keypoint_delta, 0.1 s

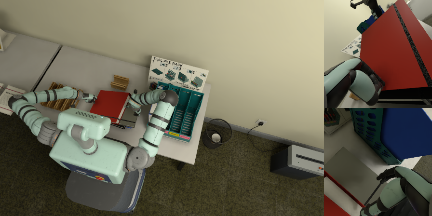R -140 1326 615, -66 72 22, 68 70 -24, 70, tips 13 -3 105, 18 80 105, 3 81 105. L -407 1404 708, 24 97 0, -94 23 -24, 0, tips 18 -36 68, 15 -37 103, 6 -37 62. Base. Camera 1523, 5 90 43, 100 -5 0

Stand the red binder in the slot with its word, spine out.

R498499502499499500506504498t500501500i500500500m500500500 L501504500501500499501500499t500500500i498491503m500500500 B500500500
